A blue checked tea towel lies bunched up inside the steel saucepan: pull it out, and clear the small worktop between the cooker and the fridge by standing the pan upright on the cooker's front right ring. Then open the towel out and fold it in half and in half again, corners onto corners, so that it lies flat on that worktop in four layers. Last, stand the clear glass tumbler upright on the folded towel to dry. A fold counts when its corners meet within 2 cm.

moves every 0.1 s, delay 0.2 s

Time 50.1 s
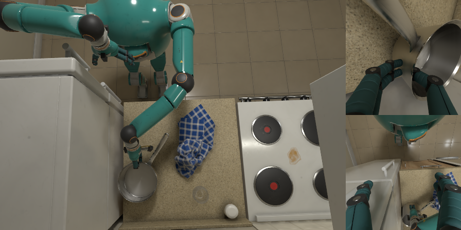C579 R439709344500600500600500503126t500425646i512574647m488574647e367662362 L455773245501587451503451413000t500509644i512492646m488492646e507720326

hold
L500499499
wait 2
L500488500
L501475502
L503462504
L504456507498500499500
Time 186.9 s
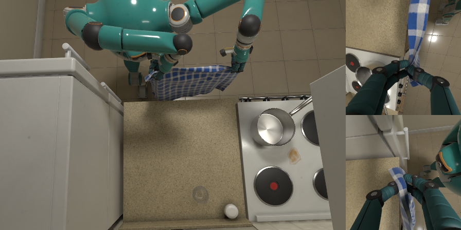C579 R476733341447584490494509599000t500492647i512508648m488506648e431679355 L564732344501596473492527596000t500516642i512503644m488503644e578703428

L499503500
R499500501500500500500
hold
hold
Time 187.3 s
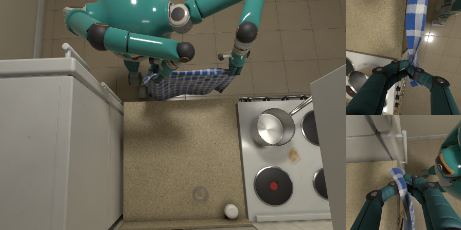C579 R474737340442581493495505600000t500492647i512508648m488506647e434682355 L562737344501597477491523597000t500516642i512503644m488503644e579703426

hold
hold
hold
hold
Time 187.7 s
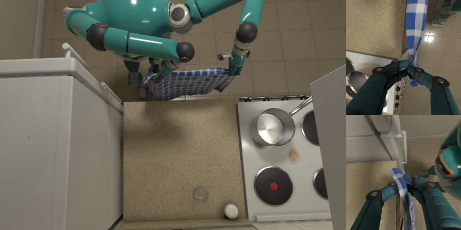C579 R474737341442581493495505600000t500492647i512508648m488506648e434682355 L562737344501597477491523597000t500516642i512503644m488503644e579703426

hold
hold
hold
hold
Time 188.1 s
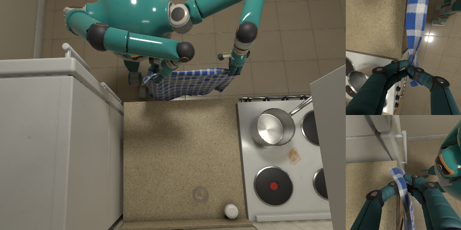C579 R474737341442581493495505600000t500492647i512508648m488506648e434682355 L562737344501597477491523597000t500516642i512503644m488503644e579703426

hold
hold
R501506490498499500500 L500505490
R501512479495498500500 L501511479
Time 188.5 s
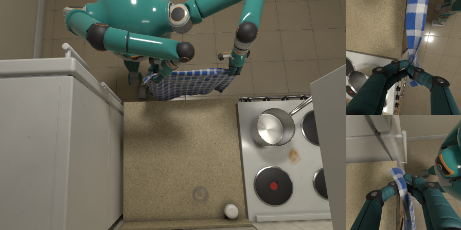C579 R474737340442581493495505600000t500492647i512508648m488506647e434682355 L562737344501597477491523597000t500516642i512503644m488503644e579703426

R501517469493498501500 L501517469
R502519464491497501500 L501520463
R502521462490496500500 L501521461
R501521462490497500500 L501520461
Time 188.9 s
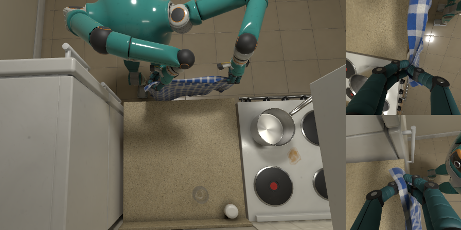C579 R474742330441580485493513599000t500492647i512508648m488506647e436685353 L563742334501597477491523597000t500516642i512503644m488503644e580703419

R501521462490497500500 L501520461
R502521461489496500500 L502521460
R502520459488496500500t500530481i500476487 L502521459497500499500
R501520458487495499500 L501519457495500499500
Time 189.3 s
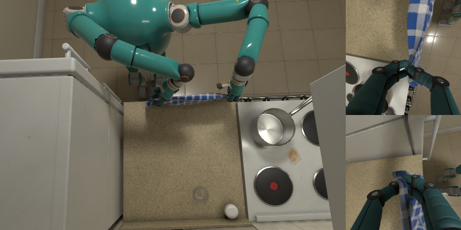C579 R475752313442576471488527595000t500494646i512506647m488505647e438692351 L563751316501597478491522597000t500516642i512503644m488503644e582706402

R501519455485494497500 L501518454493500499500
R502518452483494497500 L501518451492500500500e495511470
R503519452482494497500 L502519451491500500500
R503519452482493496500 L502518451491500499500
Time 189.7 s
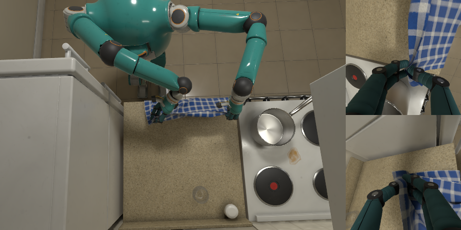C579 R476760293446569452482547587000t500494646i512506647m488505647e440699348 L564760296501596471491529595000t500516642i512503644m488503644e582712387

R502519455483493496500 L502518455491500499500
R501520459485494497500 L501519459490500499500
R502520463486495497500 L502521463490500499500
R502521466487495496500 L502522466490500500500
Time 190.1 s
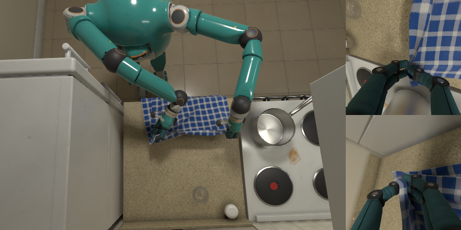C579 R477768272455556431477567570000t500494646i512506647m488505647e441708344 L564768275502591459492541591000t500516642i512503644m488503644e579718374

R501522468487494496500e497529491 L502523468489500500500
R501522470488495497500e495536491 L501522470489500500500
R501519474490496497500e496536494 L501518475491500500500
R501514481492497498500e497528497 L501514481494500500500
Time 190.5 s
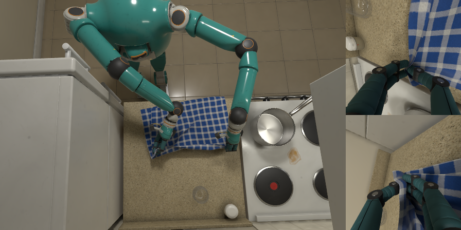C579 R478777257463544418476581554000t500494646i512506647m488505647e441720341 L565778260502584446492554584000t500516642i512503644m488503644e576725366

R501506490495498499500e498514499 L500506490
Re499505499 L500504498499500499500
hold
R499500500
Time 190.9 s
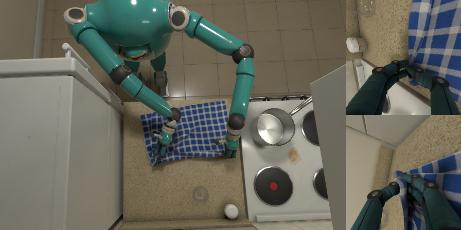C579 R478782250467537413476586546000t500494646i512506647m488505647e440733340 L565783253502580440492560580000t500516642i512503644m488503644e574730362

hold
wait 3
R500499500t500529481i500477487 Lt500478490
R500498500t500519488i500486492m500485491 Lt500485494i500506495m500506495
R500497500t500499496i500503497m500503497 Lt500499500i500486501m500487501
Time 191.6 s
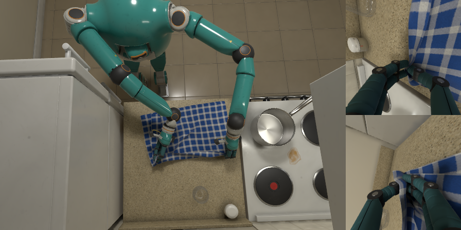C579 R478782250467537413476586545000t500494646i512506647m488505647e440732340 L565783253503580440493560579000t500516642i512503644m488503644e574730362

R500497500t500484499i500515499m500515499 Lt500510503i500479502m500475503
R500497500t500482501i500516501m500517500 Lt500514503i500475502m500474502
R500497500t500484502i500514502 Lt500511503i500480502m500481502
Rt500494501i500506501m500506501 Li500489501
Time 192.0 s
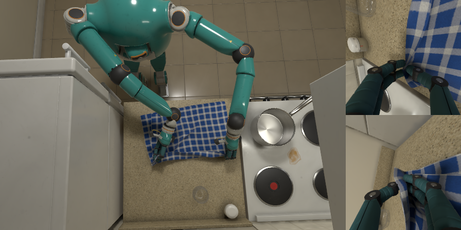C579 R478781250467537413476586545001t500491643i512510645m488509645e440731339 L565783253503580440493560579006t500516643i512493645m488492645e574730362

Lt500501500m500497500
Li500499500
hold
hold
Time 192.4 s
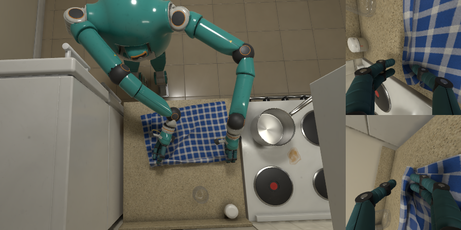C579 R478780250467537413476586545029t500476645i512522647m488522647e440731339 L565783253503580440493560579035t500527646i512475647m488474647e574730362

R501499498 L500500499
R501499492497498498500 L500500491499500500500
R502499486495496497500 L500500483497500500500
R501498482494496497500e496513498 L500499479496500500500
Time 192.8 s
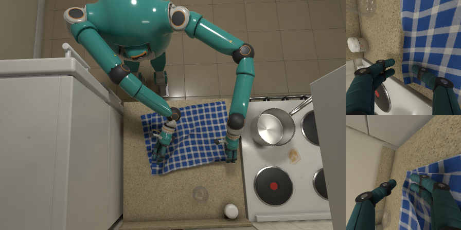C579 R478780249467537413476586545028t500477646i512522647m488522647e440731339 L565783253503580440493560579035t500527645i512474646m488474646e574730362

R502497482494496497500 L501498479497500500500
R503491486495497497500 L500491482498498501500
R506484491498497498500 L498485486499497502500
R508474498502499498500 L496473493500496504500
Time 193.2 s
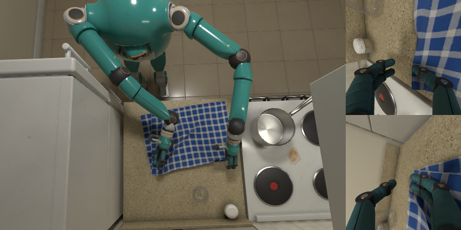C579 R479779242474531409478590537028t500477646i512522647m488522647e439736339 L566782244502577436493564577035t500527645i512474646m488474646e569733356

R509469505505501498500 L494468500502495505500
R509472507504501499500 L496471503502495504500
R506480505503500500500 L497481502502496502500
R503490502502500500500 L498490500
